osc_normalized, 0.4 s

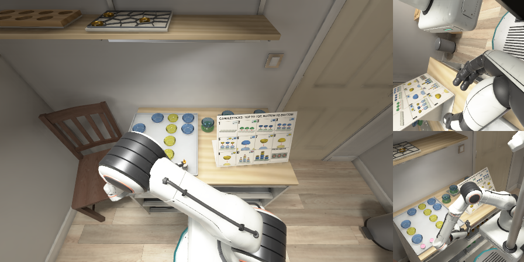R 341 208 124, 70 -71 -2, -59 -57 -57, 65, tips 21 23 177, 33 109 178, 9 110 178, -14 57 94, -30 55 85. Base. Head 0 50. Camera 17 159 828, 64 0 -77, 0 -100 0

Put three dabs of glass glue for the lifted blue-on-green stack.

[0.022, 0.038, -0.063, -0.166, 0.248, 0.300, 0.04, 0.000, 0.000, 0.000, 0.000, 0.000, 0.000, 0.000, 0.000, 0.000, 0.000, 0.000, 0.000, 0.000, 0.000, 0.000, 0.000, 0.000, 0.000, 0.000, 0.000]
